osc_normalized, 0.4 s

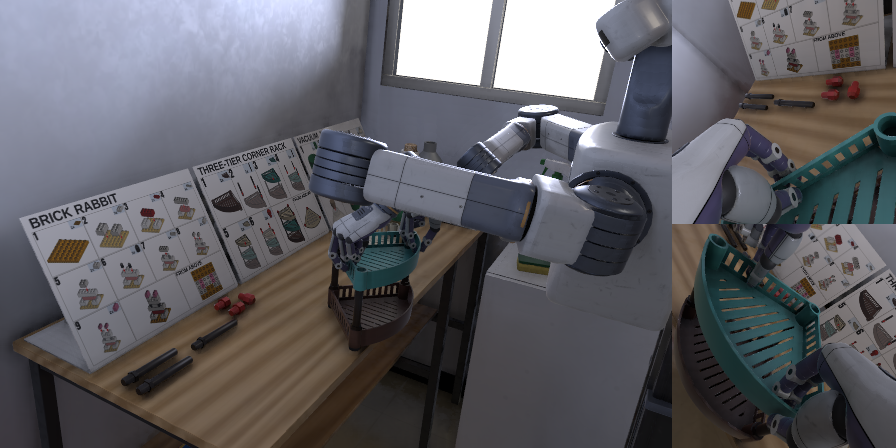R 429 -112 160, 5 -2 -100, 86 51 3, 2, tips 15 37 124, 25 53 125, 7 53 125, -10 43 56, -22 42 51. L 507 69 161, 5 -3 -100, -70 -71 -1, 1, tips 17 -38 125, 24 -54 126, 9 -54 125, -10 -43 56, -22 -42 51. Camera 32 1022 659, 44 -82 -36, -87 -49 6

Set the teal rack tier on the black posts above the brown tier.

[-0.003, 0.002, 0.197, -0.009, -0.002, 0.000, 0.35, 0.000, -0.082, 0.002, 0.001, 0.097, 0.001, 0.000, 0.095, 0.001, 0.002, -0.008, 0.032, -0.001, -0.012, 0.027, 0.030, 0.021, 0.196, 0.013, -0.005, -0.035, 0.41, -0.005, 0.077, 0.000, -0.003, -0.091, -0.006, -0.006, -0.083, 0.006, 0.002, 0.011, 0.029, 0.001, 0.012, 0.031]
